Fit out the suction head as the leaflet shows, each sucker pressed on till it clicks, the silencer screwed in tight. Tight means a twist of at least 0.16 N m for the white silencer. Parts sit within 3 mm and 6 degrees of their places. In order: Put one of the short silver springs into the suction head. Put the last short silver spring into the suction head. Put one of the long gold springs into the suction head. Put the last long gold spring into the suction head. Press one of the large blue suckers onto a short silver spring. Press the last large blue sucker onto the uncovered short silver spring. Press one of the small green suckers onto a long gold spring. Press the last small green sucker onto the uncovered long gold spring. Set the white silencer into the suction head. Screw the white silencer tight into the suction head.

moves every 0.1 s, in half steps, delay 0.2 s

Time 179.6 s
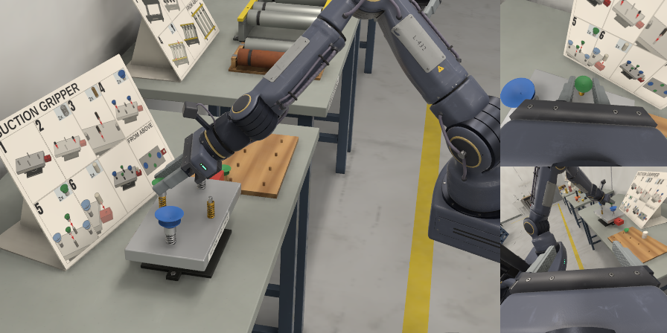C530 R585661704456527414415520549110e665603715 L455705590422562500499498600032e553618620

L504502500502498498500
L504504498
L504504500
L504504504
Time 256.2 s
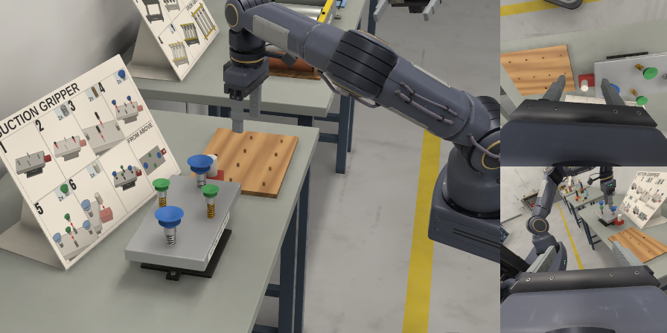C530 R585661703456527414415520549110e665603714 L498689624500600500457500410069e543630560

hold
hold
hold
hold
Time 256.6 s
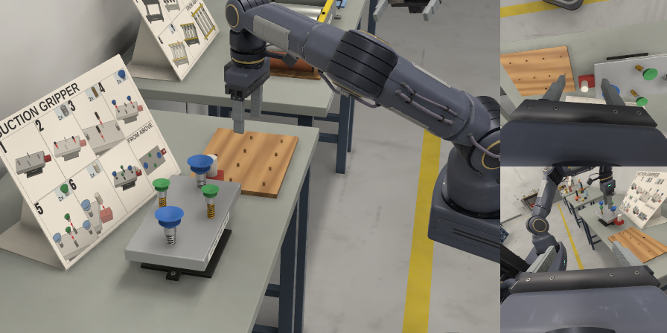C530 R585661703456527414415520549110e665603714 L498689624500600500457500410069e543630560

hold
hold
hold
hold
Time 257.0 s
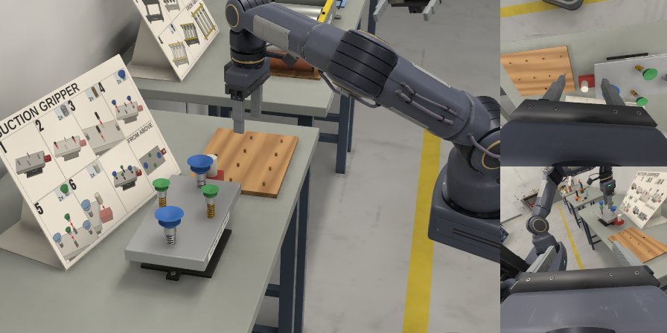C530 R585661703456527414415520549110e665603714 L498689624500600500457500410069e543630560

hold
hold
hold
hold
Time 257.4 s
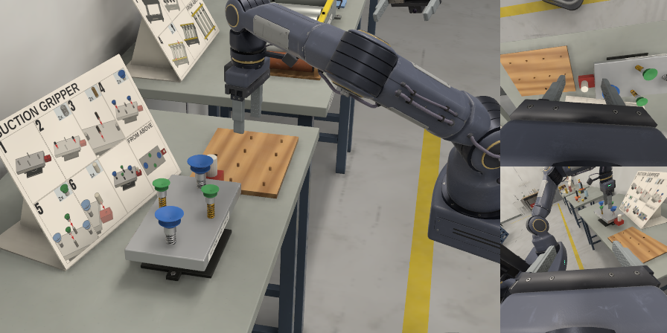C530 R585661703456527414415520549110e665603714 L498689624500600500457500410069e543630560

done
